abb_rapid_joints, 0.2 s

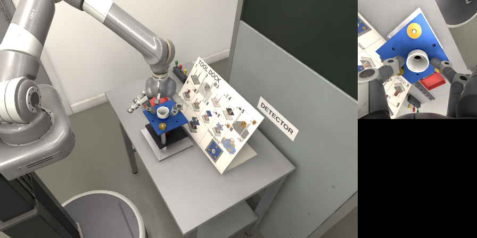R joints -61 64 -73 123 55 74 142, 499 24 1012, 0 0 -100, -79 61 0, 58, tips 0 -41 175, 30 125 157, 0 39 178, -30 119 162. Torso joints 915. Base. Camera 211 -651 1792, 31 58 -75, 88 -48 -1
MoveAbsJ [-61.1,64.1,-73.3,123.3,54.8,74.1,142.3], vmax, fine, tool0;
g_MoveTo 57.6;
Set_thumb [0.0,-41.4,175.4];
Set_index [30.3,124.7,156.9];
Set_middle [0.0,39.4,177.6];
Set_ring [-30.3,118.9,162.0];
Set_torso [915.0];
Set_base [0.0,0.0,0.0];

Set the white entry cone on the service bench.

MoveAbsJ [-61.0,64.4,-72.9,123.4,55.4,73.8,142.1], vmax, fine, tool0;
Set_thumb [0.0,-42.1,175.2];
Set_index [30.3,124.9,157.3];
Set_middle [0.0,39.8,177.7];
Set_ring [-30.3,124.4,156.5];
Set_base [-0.1,0.0,0.0];
